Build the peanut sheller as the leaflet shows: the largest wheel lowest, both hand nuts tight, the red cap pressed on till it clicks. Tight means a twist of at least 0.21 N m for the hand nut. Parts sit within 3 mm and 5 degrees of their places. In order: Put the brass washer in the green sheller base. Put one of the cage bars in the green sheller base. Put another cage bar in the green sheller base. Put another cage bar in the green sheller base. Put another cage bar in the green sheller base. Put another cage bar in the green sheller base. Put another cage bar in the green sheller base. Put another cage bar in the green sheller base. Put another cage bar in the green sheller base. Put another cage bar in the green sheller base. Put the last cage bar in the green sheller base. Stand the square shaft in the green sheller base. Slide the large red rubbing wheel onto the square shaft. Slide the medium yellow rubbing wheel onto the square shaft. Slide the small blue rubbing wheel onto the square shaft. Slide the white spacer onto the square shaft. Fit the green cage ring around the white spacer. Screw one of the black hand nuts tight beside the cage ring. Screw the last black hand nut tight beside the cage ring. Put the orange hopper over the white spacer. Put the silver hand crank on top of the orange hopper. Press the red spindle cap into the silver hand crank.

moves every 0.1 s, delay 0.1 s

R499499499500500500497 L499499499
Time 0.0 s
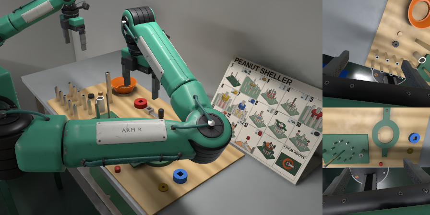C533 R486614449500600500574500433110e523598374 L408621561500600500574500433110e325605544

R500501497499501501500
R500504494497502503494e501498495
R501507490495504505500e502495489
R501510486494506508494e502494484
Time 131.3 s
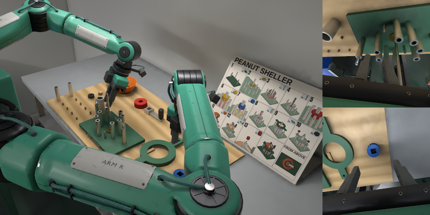C533 R518643416500600500562500421070e517594323 L451647487459590485534500406025e388577526

L477484518500506500504
L469493523500508500500
L464499525500510500500e471496515
L462500525500510500500
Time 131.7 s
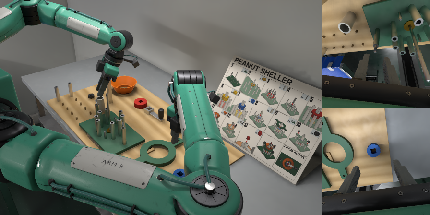C533 R518644416500600500562500421070e517594323 L441641495458590489525500403029e379572530

L462499525500510500500
L463499526500510500500e467498512
L464499526500509500500
L465499525500509501500
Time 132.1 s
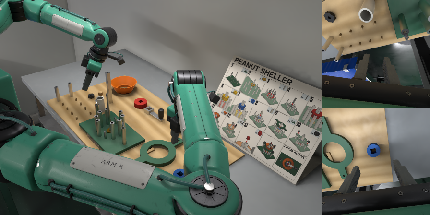C533 R518644416500600500562500421070e517594323 L427641505457590495511500401029e364571536

L465498526500510501500
L464499527500510500500e465498507
L463499526500509500504
L463499526501509500500
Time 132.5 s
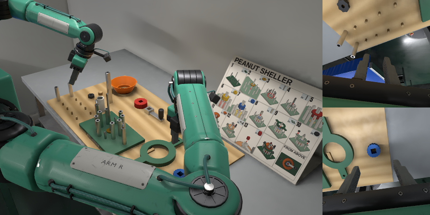C533 R518644416500600500562500421070e517594323 L410641518456590502495500400029e349570540

L464500526501510500500
L464501525500510500500
L465502523500510501500e465502500
L467504521500509501500
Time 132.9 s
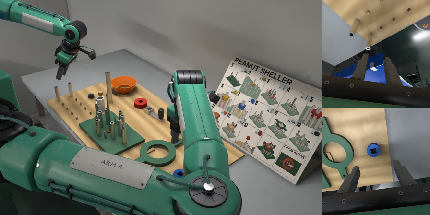C533 R518644416500600500562500421070e517594323 L395642529457590508481500402033e331572542

L475512517500507500500
L485524511500504500503
L493529506
L497525502501500500496e504509503
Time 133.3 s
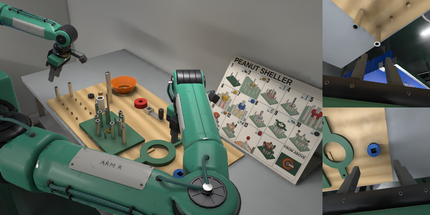C533 R518643416500600500562500421070e517595323 L386649536458590512472500404036e321575542

L499518499
L499511498
L499508499
L500506500
